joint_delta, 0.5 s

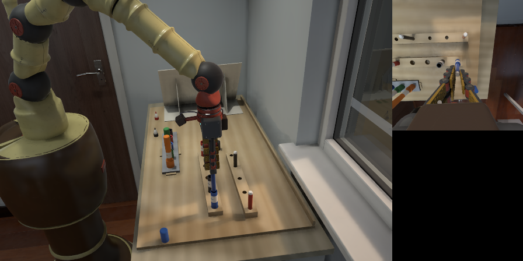R joints 28 26 27 75 0 50 -28, 613 -310 195, 1 0 -100, 0 -100 0, 12. Torso joints 274. Base. Camera 526 -1025 732, 6 87 -49, 99 -10 -7

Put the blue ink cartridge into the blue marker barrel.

R500511509499500481500496 B500500500
